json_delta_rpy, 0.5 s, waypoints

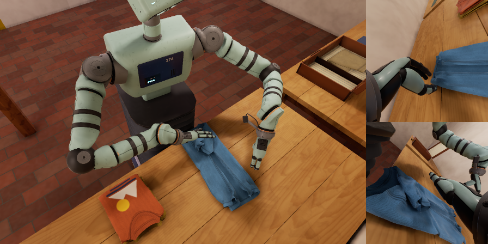R 317 44 837, 5 27 -96, 23 93 28, 25, tips 47 87 62, 23 120 82, 4 129 86. L 526 182 902, 0 0 -100, -76 65 0, 24, tips 12 -21 105, 18 -58 106, 4 -58 105. Base. Camera 802 -265 1713, -55 29 -78, 46 89 0

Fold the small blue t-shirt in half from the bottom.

{"right": {"position": {"x": 43.6, "y": -31.1, "z": 32.4}, "rotation": {"roll": -5.6, "pitch": 1.0, "yaw": -14.6}, "thumb": {"thumb_x": -0.4, "thumb_y": -0.4, "thumb_z": 0.1}, "index": {"index_x": 0.0, "index_y": -0.1, "index_z": 0.1}, "middle": {"middle_x": -0.2, "middle_y": -0.2, "middle_z": 0.4}}, "left": {"position": {"x": 0.1, "y": -0.1, "z": 0.0}, "thumb": {"thumb_x": 0.0, "thumb_y": -0.1, "thumb_z": 0.0}, "index": {"index_x": -0.2, "index_y": -0.8, "index_z": 0.0}, "middle": {"middle_x": -0.4, "middle_y": -0.6, "middle_z": 0.1}}}
